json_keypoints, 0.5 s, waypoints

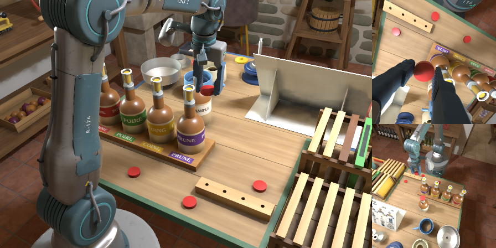R 452 -248 297, 2 7 -100, 31 95 7, 41. Base. Camera -410 -293 829, 79 9 -61, 8 -100 -4
{"arm": {"points": [450.0, -256.6, 416.8, 443.0, -277.1, 294.9, 461.7, -218.9, 299.4]}, "base": [0.0, 0.0, 0.000]}

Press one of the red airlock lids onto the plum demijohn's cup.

{"arm": {"points": [517.5, -203.6, 429.8, 512.0, -218.7, 308.1, 530.4, -170.6, 312.3]}, "base": [0.0, -0.3, 0.000]}
